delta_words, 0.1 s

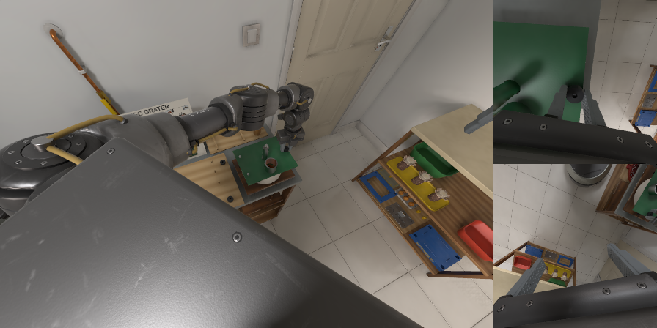R 525 278 225, 0 100 0, -85 0 53, 110. L 188 684 494, 0 100 0, 97 0 22, 28. Base. Head 32 59. Camera 815, 0 86 51, 100 0 0

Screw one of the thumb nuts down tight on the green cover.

R right 0 L right 0 cw 29 close 10 B500500500 E500500
